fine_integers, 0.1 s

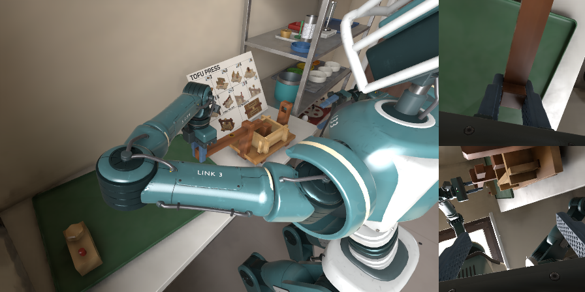R 306 -287 960, 15 94 -32, -2 -32 -95, 110. L 400 239 957, -1 1 -100, -100 -8 0, 24. Base. Camera -54 525 1448, 59 -48 -64, -61 -79 3
30567,-28741,95978,-18904,1167,-1270,11000,39970,23856,95669,-23055,21288,166,2351,0,0,0

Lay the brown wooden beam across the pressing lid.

30572,-28745,95973,-18902,1167,-1270,11000,40082,22275,95569,-23067,21244,206,31,-24,10,1
